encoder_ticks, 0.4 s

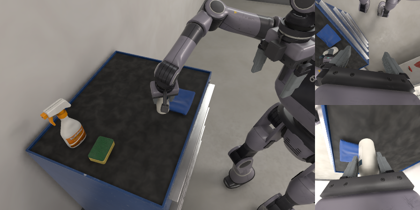R joints 109 29 -123 72 -80 91 -40, 529 -312 985, -9 -36 -93, 97 -24 0, 53. L joints 137 -2 -95 73 -43 98 -104, 339 -49 1228, 0 0 -100, 0 100 0, 94. Torso joints 388. Camera 756 214 1595, -24 -62 -75, -92 39 -3
3293,2379,651,2866,1137,3085,1595,53,3605,2029,962,2878,1557,3158,861,94,388

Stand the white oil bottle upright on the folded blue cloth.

3358,2529,625,3078,1098,3086,1654,45,3606,2028,962,2878,1557,3157,861,94,389
